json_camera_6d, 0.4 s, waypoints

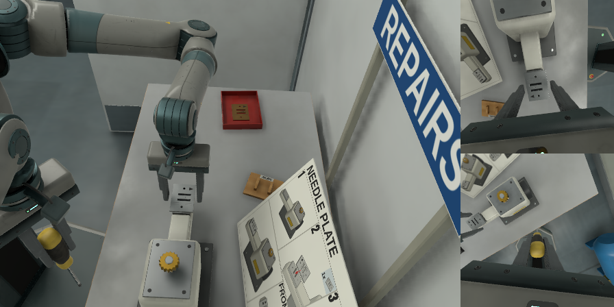R -285 159 614, -4 66 75, -65 55 -52, 29. L -115 101 908, -4 66 75, -100 -5 -1, 70. Base. Camera 870, 4 -66 -75
{"right": {"position": [-0.285, 0.159, 0.614], "rotation": [0.756, 0.514, -0.406, -0.653, 0.550, -0.521], "gripper": 0.029}, "left": {"position": [-0.115, 0.101, 0.908], "rotation": [-0.033, 0.749, -0.661, -0.999, -0.053, -0.011], "gripper": 0.070}, "base": [0.000, 0.000, 0.000]}

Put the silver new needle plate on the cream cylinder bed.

{"right": {"position": [-0.285, 0.159, 0.614], "rotation": [0.756, 0.513, -0.406, -0.653, 0.549, -0.521], "gripper": 0.000}, "left": {"position": [-0.115, 0.098, 0.904], "rotation": [-0.033, 0.750, -0.660, -0.998, -0.054, -0.012], "gripper": 0.072}, "base": [0.000, 0.000, 0.000]}
